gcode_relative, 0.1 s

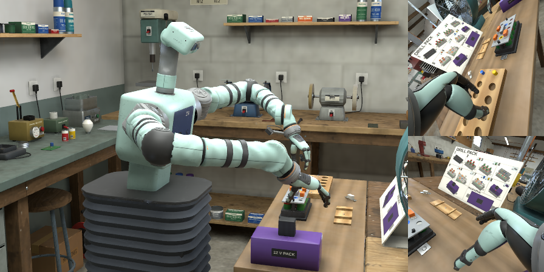R 559 -233 98, -9 50 -86, 99 17 0, 81, tips 13 -10 103, 18 89 104, 3 90 105. L 476 224 82, 1 -1 -100, -84 54 -1, 21, tips 12 -16 105, 13 -62 106, 5 -37 62. Base. Camera 727 -1658 542, -31 93 -18, 95 31 0

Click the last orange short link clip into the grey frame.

T1 G91 G1 X0.0 Y0.3 Z0.1
T2 G91 G1 X-2.0 Y16.2 Z-1.0 A-0.3 B-0.2 C3.7 S21.3
T2 M100 (thumb) 0.9 0.7 0.0
